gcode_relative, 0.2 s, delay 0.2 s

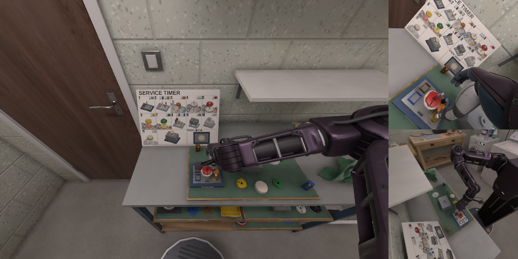R 414 19 133, 0 1 -100, 94 33 0, 60, tips 12 3 104, 20 75 105, 5 76 105, -9 34 54, -18 33 48. Base. Camera 131 17 575, 70 17 -70, 23 -97 0

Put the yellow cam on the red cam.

G91 G1 X-2.2 Y-48.0 Z-2.8 A0.1 B-0.1 C-17.8 S59.4
M100 (ring) 0.0 -0.5 1.0
